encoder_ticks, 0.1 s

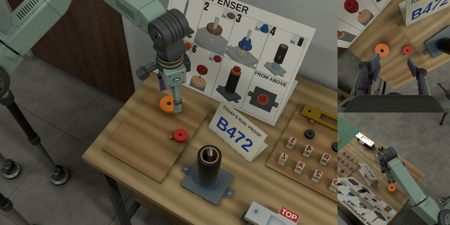R joints -59 111 81 95 68 96 111, 726 65 142, 0 0 -100, 50 -87 0, 70. Torso joints 583. Camera 871 -544 1005, -14 54 -83, 98 19 -4
1381,3316,2975,3131,2819,3139,3307,70,583

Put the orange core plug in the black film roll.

1337,3297,2981,3166,2835,3126,3322,70,583
